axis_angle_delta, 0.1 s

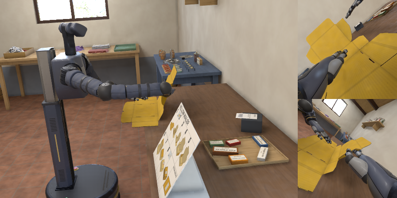R 623 -281 926, 7 38 -92, 16 91 39, 39, tips 59 94 70, 27 144 97, 4 154 102, -17 146 96, -40 123 85. L 431 -7 825, 33 -5 -94, -93 16 -34, 30, tips 55 -104 74, 27 -144 97, 4 -154 102, -18 -144 98, -40 -123 85. Base. Camera 457 -2010 1517, 4 95 -31, 100 -6 -6

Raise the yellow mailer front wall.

right position: 0.0 0.0 0.4; gripper: 4.0; thumb: 0.0 0.0 0.0; index: 0.0 0.0 0.0; middle: 0.0 0.0 0.0; ring: 0.0 0.1 -0.1; little: 0.0 0.0 0.0
left position: 0.0 0.0 0.4; gripper: 3.0; thumb: 0.0 0.0 0.0; index: 0.0 0.0 0.0; middle: 0.0 0.0 0.0; ring: 0.0 0.0 0.0; little: 0.0 0.0 0.0
base: 0.0 0.0 0.0
